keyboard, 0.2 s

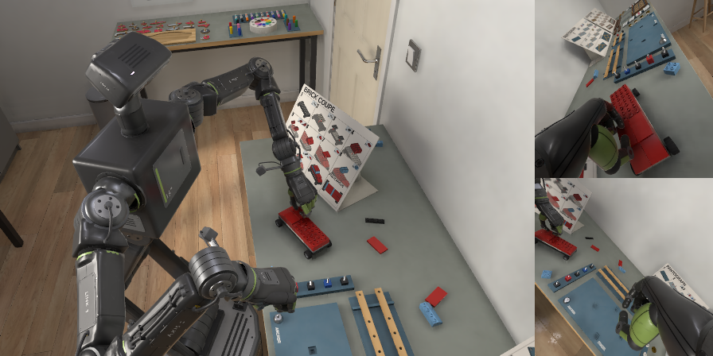R -25 736 429, 0 100 0, 92 0 40, 0, tips 17 37 106, 18 57 108, 6 43 74, -10 40 66, -22 39 60. L 56 994 907, 0 100 -1, -54 0 84, 5, tips 18 -33 106, 18 -61 107, 6 -44 74, -10 -40 66, -21 -39 59. Base. Camera 1061, -3 68 74, 100 5 0

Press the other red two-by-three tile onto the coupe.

-
